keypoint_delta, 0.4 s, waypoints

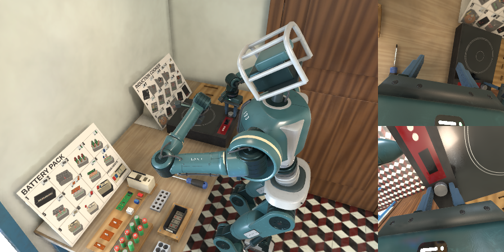R 192 970 1276, 0 100 0, -82 0 57, 39. L -40 853 1037, -31 89 35, 46 -18 87, 80. Base. Camera 1856, -3 64 77, 100 4 0

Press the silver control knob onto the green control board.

R500492500501499500501499500 L500500500
